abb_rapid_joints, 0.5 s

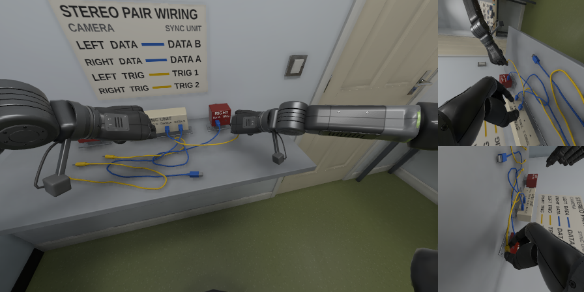R joints 127 59 -125 114 57 -26 -11, 575 -222 59, 74 -21 -64, 28 96 0, 0, tips 16 38 124, 18 60 126, 6 45 63, -10 43 56, -22 42 51. L joints 103 50 -77 119 78 -53 -29, 502 88 132, 71 0 -71, 0 100 1, 10, tips 15 -29 125, 15 -64 125, 6 -44 74, -10 -40 66, -21 -40 60. Torso joints 230. Base. Camera 128 -22 396, 73 -20 -65, -24 -97 2
T_ROB_R: MoveAbsJ [126.8,58.7,-125.1,114.0,57.1,-25.8,-11.2], vmax, fine, tool0;
T_ROB_R: g_MoveTo 0.0;
T_ROB_R: Set_thumb [15.6,38.3,123.9];
T_ROB_R: Set_index [17.9,59.7,126.3];
T_ROB_R: Set_middle [6.4,44.9,62.5];
T_ROB_R: Set_ring [-9.9,43.0,56.1];
T_ROB_R: Set_little [-22.0,41.9,50.8];
T_ROB_L: MoveAbsJ [102.7,50.4,-77.3,119.5,77.8,-53.2,-29.1], vmax, fine, tool0;
T_ROB_L: g_MoveTo 9.9;
T_ROB_L: Set_thumb [14.8,-28.9,124.6];
T_ROB_L: Set_index [15.3,-64.0,125.3];
T_ROB_L: Set_middle [6.5,-43.6,74.3];
T_ROB_L: Set_ring [-9.8,-40.0,66.2];
T_ROB_L: Set_little [-21.3,-39.5,59.6];
Set_torso [230.1];
Set_base [0.0,0.0,0.0];

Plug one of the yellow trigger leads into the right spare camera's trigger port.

T_ROB_R: MoveAbsJ [117.1,58.9,-114.8,102.0,111.1,-22.6,-77.2], vmax, fine, tool0;
T_ROB_R: g_MoveTo 0.1;
T_ROB_R: Set_thumb [16.5,46.3,121.9];
T_ROB_R: Set_index [17.2,48.7,123.2];
T_ROB_R: Set_middle [6.4,44.9,62.4];
T_ROB_R: Set_ring [-10.1,42.8,56.0];
T_ROB_R: Set_little [-21.5,41.5,51.1];
T_ROB_L: MoveAbsJ [102.6,50.4,-77.3,119.5,77.8,-53.2,-29.1], vmax, fine, tool0;
T_ROB_L: g_MoveTo 9.8;
T_ROB_L: Set_thumb [14.7,-29.5,124.2];
T_ROB_L: Set_index [14.6,-65.0,125.5];
T_ROB_L: Set_middle [6.5,-43.5,73.8];
T_ROB_L: Set_ring [-9.9,-40.1,66.3];
T_ROB_L: Set_little [-21.1,-39.4,59.1];
